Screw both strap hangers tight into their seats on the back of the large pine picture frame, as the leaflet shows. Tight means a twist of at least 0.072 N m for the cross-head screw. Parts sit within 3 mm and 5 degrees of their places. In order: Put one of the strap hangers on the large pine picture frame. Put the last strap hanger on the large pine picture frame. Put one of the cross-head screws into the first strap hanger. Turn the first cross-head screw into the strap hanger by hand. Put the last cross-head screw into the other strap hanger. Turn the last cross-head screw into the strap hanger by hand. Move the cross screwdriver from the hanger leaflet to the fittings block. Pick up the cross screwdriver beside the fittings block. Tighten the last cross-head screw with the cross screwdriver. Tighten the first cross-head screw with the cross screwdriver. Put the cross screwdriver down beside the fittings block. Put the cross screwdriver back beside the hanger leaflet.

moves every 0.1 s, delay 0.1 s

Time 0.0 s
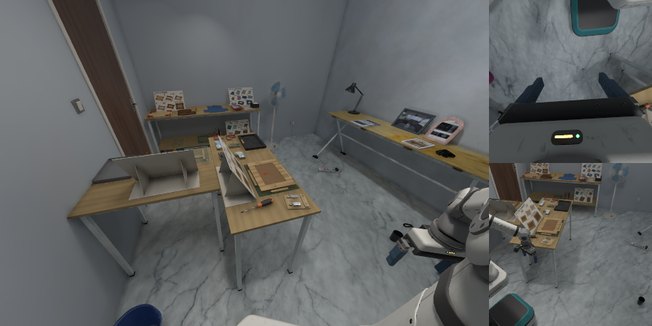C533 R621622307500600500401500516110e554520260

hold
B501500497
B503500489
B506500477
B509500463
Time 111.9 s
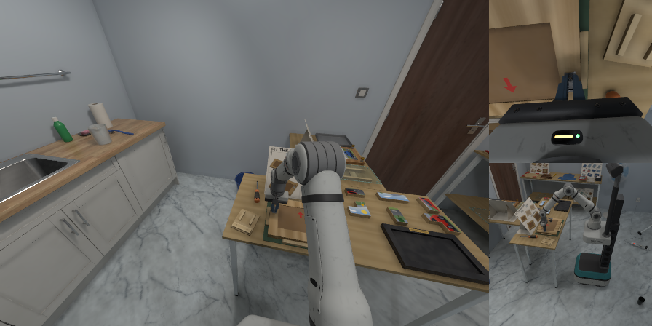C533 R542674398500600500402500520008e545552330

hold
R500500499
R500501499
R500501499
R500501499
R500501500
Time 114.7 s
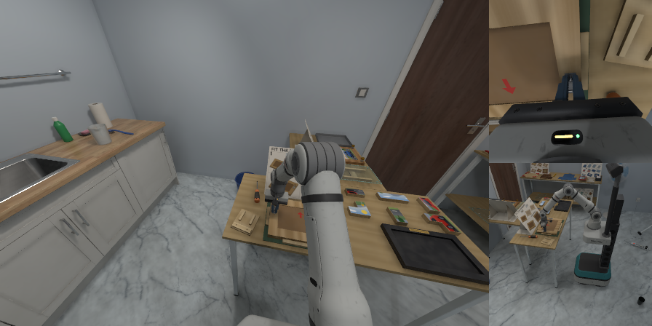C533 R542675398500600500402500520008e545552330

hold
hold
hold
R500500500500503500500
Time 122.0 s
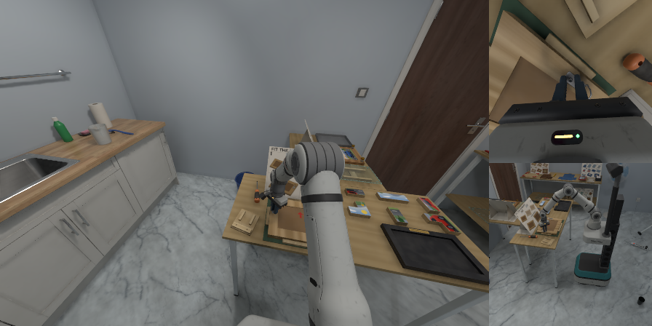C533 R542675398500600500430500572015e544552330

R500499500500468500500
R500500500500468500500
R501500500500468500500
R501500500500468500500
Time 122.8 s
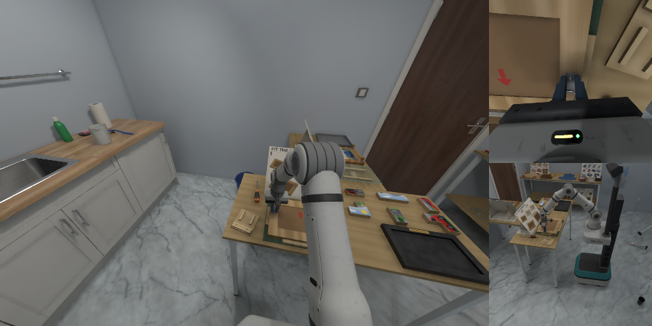C533 R542675398500600501400500492015e545552330

R500499499500469500500
R500500499500473500500
R500500500500484500500
hold
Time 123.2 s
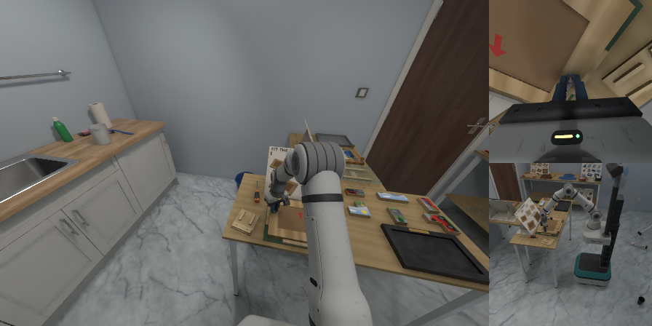C533 R542675398500600500412500453015e545552330

hold
hold
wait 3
R500500500500500500497
hold
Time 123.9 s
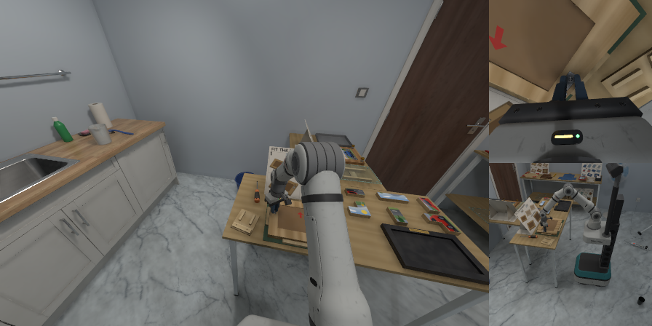C533 R542675398500600500412500452015e545552330

R500500500500500500497
hold
R501500499500500500497
hold
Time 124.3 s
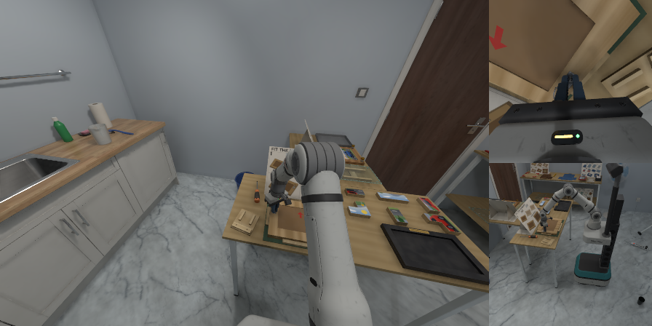C533 R542675398500600500412500452008e545552330

hold
hold
R500499500
hold
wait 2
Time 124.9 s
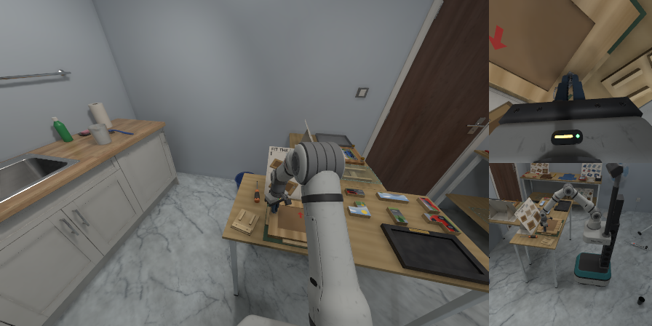C533 R542675398500600500412500452008e545552330

hold
hold
hold
hold
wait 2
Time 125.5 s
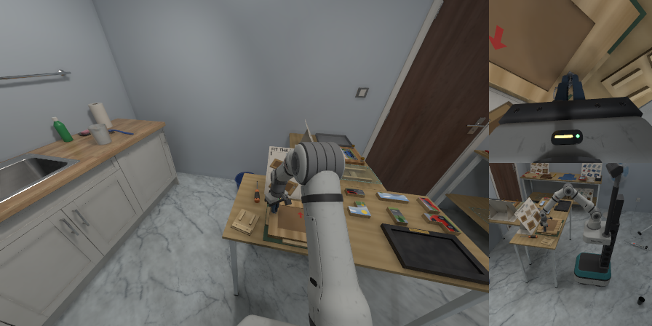C533 R542675398500600500412500452008e545552330

hold
hold
R500500500500506500500
R500500500500522500500
R500500500500535500500
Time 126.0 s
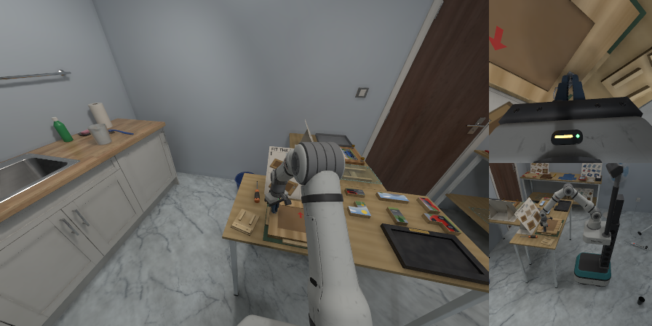C533 R542675398500600500409500458008e545553330

R500500500500541500500
R500500500500541500500
R501500500500541500500
R501500500500541500500
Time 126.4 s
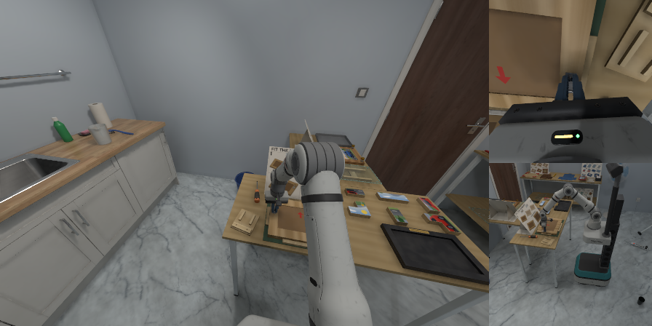C533 R542675398500600500401500515008e545553330

R500500500500541500500
R500500499500541500500
R500500499500541500500
R500500499500542500500
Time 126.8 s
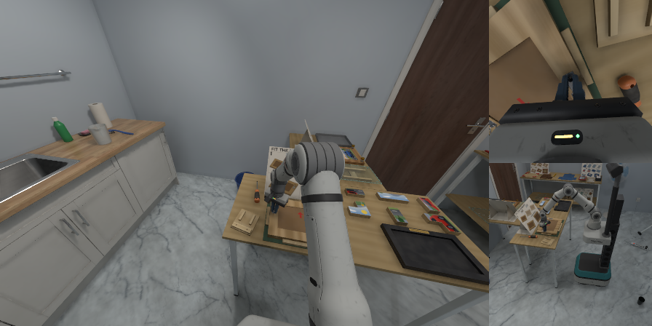C533 R542675398500600500426500568008e544552330

R500500499500542500500
R500500499500541500500
R500500499500541500500
R500500500500541500500
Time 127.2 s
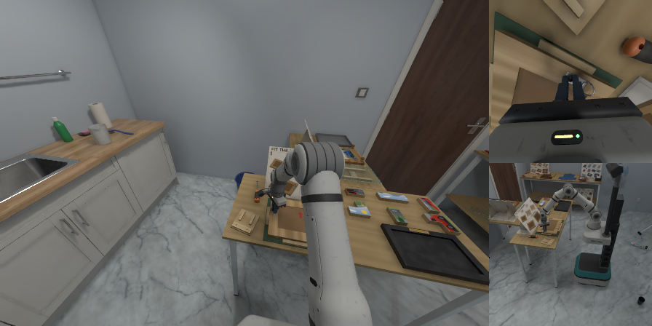C533 R542675398500600500478500597008e545552330

R500499500500541500500
R500499500500541500500
R500500500500541500500
R500500500500541500500
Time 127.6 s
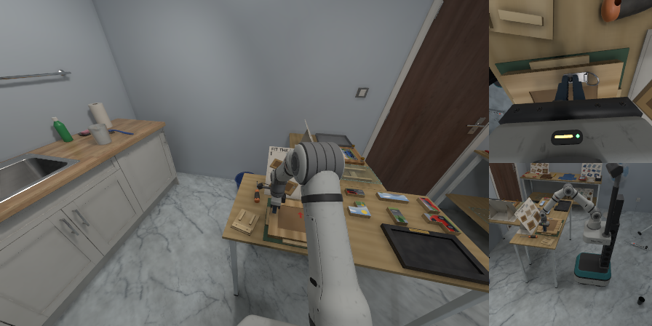C533 R543675398500600500536500593008e545553330

R500500500500541500500
R500500500500541500500
R500499500500535500500
R500499500500520500500
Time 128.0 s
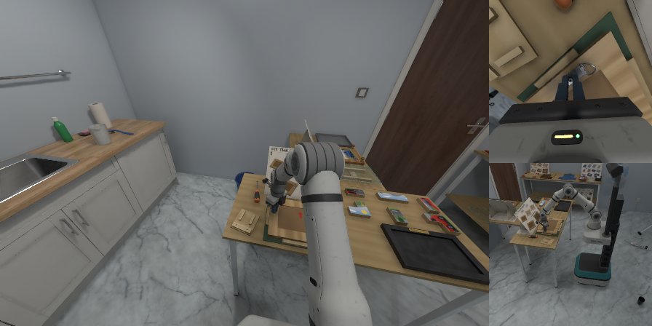C533 R543675397500600499585500553008e545553330

hold
hold
R500500500500500500507
hold
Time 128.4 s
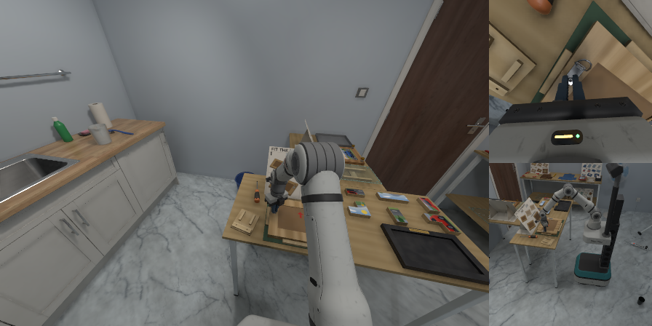C533 R543675397500600499588500548008e545553330

hold
hold
hold
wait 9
R500499500500495500500
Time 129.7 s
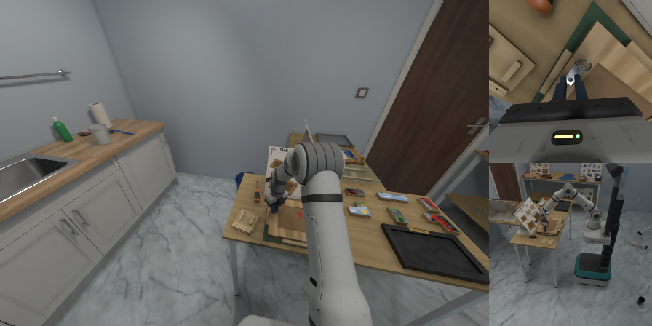C533 R543675398500600499588500548015e545553330

R500499500500483500500
R500500500500473500500
R500500500500469500500
R500500500500468500500
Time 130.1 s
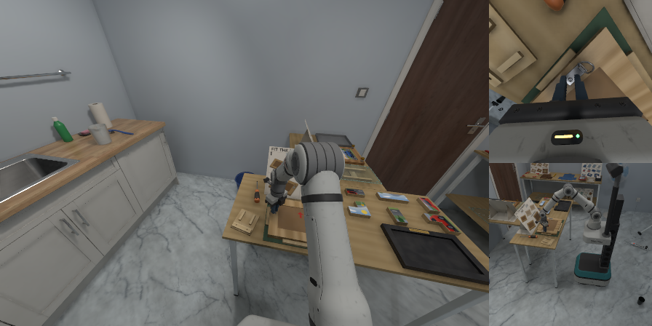C533 R543675398500600499572500570015e545553330

R500499500500468500500
R500500499500468500500
R500500499500468500500
R500500500500468500500
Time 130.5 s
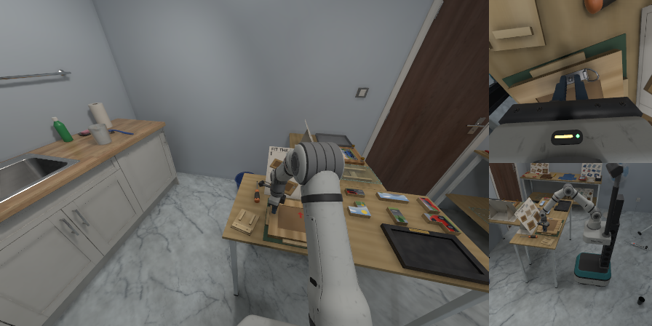C533 R543675398501600499533500594015e544553330

R500499500500468500500
R500500500500468500500
R500500500500468500500
R500500500500468500500
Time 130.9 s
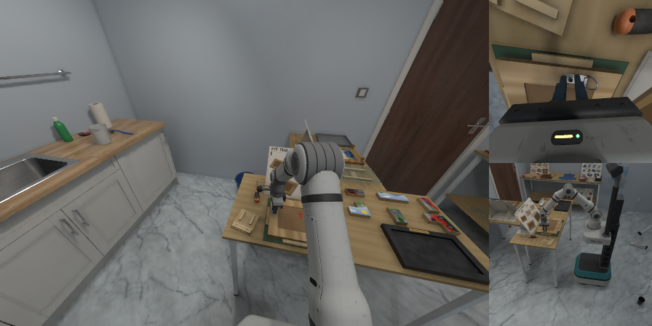C533 R542675398501600500487500599015e544553330

R500500500500469500500
R500500499500469500500
R500500499500468500500
R500499500500468500500
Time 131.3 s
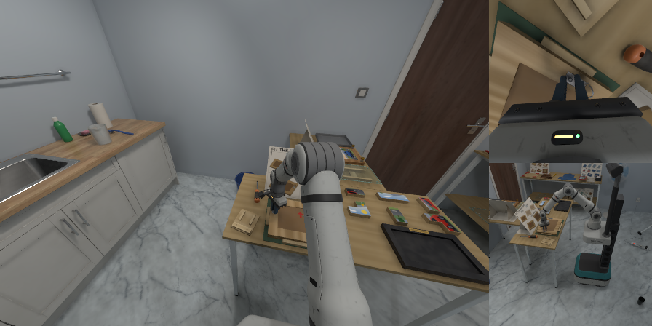C533 R542675398501600500444500583015e544552330

R500499501500468500500
R500500501500468500500
R500500500500468500500
R500500499500468500500
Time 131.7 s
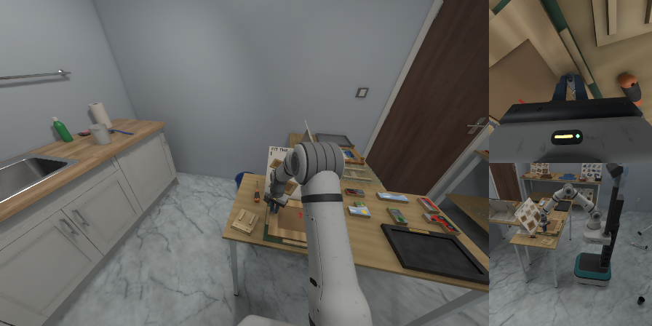C533 R542675398501600501413500549015e544552330

R500499500500468500500
R500500500500468500500
R500500500500468500500
R500500500500469500500
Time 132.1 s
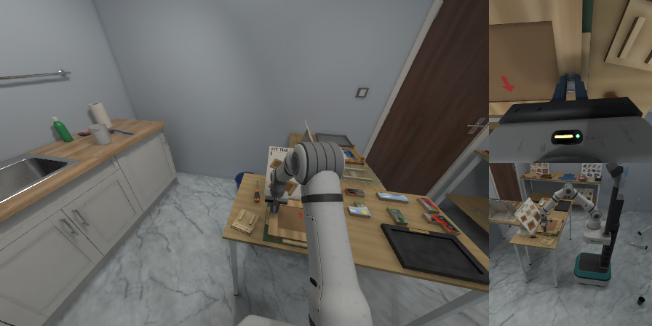C533 R542675398500600501400500504015e544552330

R500499500500469500500
R500500500500468500500
R500500500500473500500
R500500500500485500500
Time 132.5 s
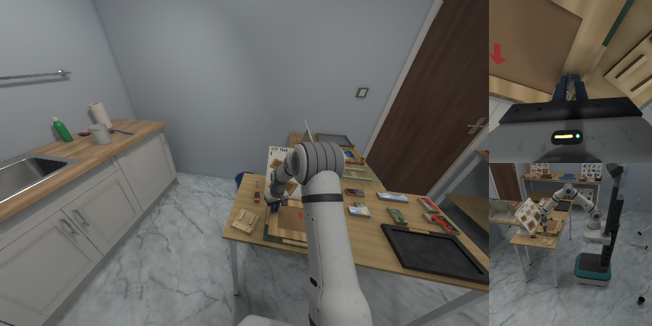C533 R542675398500600501408500460015e545552330

R500500500500495500500
hold
hold
hold
hold
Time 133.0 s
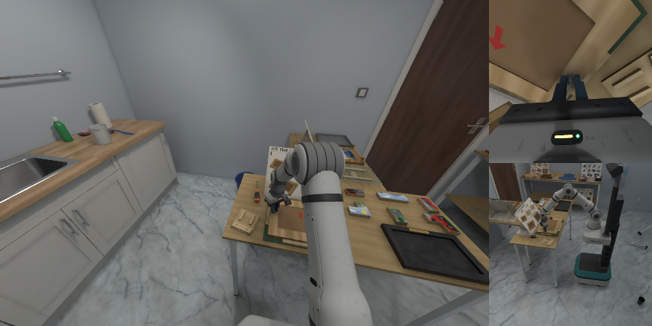C533 R542675398500600501412500452015e545552330

hold
R500499499500500500497
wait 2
R500500500500500500497
hold
